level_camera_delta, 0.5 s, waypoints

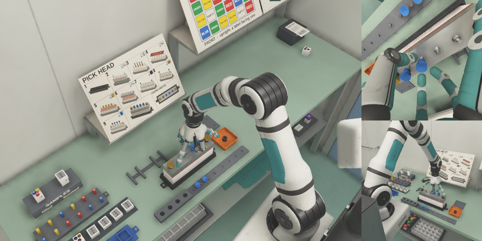R 46 1272 899, 0 100 0, -67 0 75, 33, tips 0 -25 146, 108 -35 133, 14 19 146, -14 20 146, -107 -35 134. Camera 1409, 0 78 63, 100 0 0

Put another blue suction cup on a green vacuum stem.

R536479438500500500501t500500500i504499496m500500500r500500500l495498496
